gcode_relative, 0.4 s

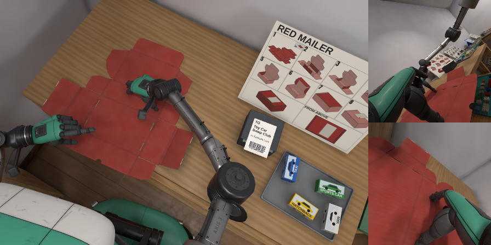R 557 81 14, 2 3 -100, 29 96 4, 96, tips 15 -13 123, 23 106 124, 7 105 125, -10 40 66, -22 39 60. L 348 189 96, 37 -62 -69, -34 60 -73, 72, tips 15 13 123, 15 -105 124, 6 -44 74, -10 -40 66, -22 -39 60. Base. Camera 190 -183 960, 33 9 -94, 32 -95 2

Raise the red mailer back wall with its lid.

T1 M100 (middle) 0.1 1.1 -0.2
T2 G91 G1 X-46.6 Y-2.2 Z-32.3 A-5.9 B-3.2 C0.1 S54.8
T2 M100 (thumb) 0.1 -12.8 1.6
T2 M100 (index) 0.0 9.6 1.1
